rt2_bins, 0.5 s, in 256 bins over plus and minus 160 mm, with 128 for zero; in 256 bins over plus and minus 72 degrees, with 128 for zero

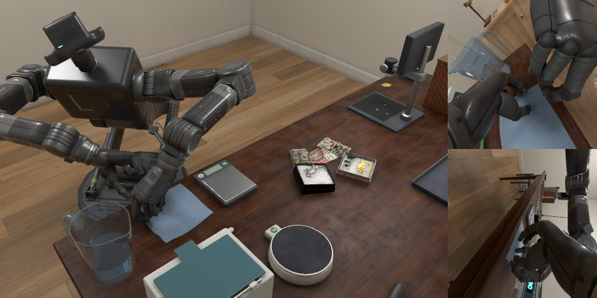R 582 272 39, 49 56 -67, -75 66 0, 34, tips 15 23 124, 24 71 125, 6 71 125, -10 40 66, -21 39 59. L 630 325 15, 0 0 -100, -75 66 0, 27, tips 15 -26 125, 24 -68 125, 6 -68 125, -10 -40 66, -21 -39 59. Camera 1295 601 750, -78 -11 -61, -12 99 -1

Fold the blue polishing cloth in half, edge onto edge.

0 128 128 128 128 128 128 166 128 128 128 128 128 128 128 128 128 128 128 128 128 128 128 128 128 125 128 128 128 182 128 128 128 128 128 128 128 128 128 128 128 128 128 128 128
